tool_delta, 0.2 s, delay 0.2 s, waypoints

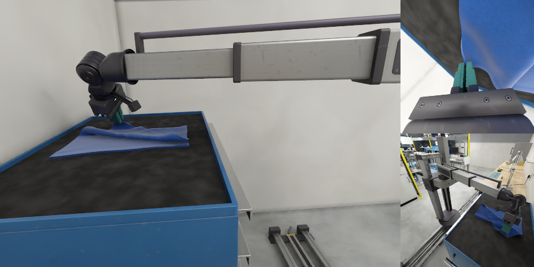R -271 150 707, -2 82 57, -30 54 -79, 2. Base. Camera 1156, -1 29 96, 100 4 0

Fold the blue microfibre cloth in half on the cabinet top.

R491526441531491492498 B500500500
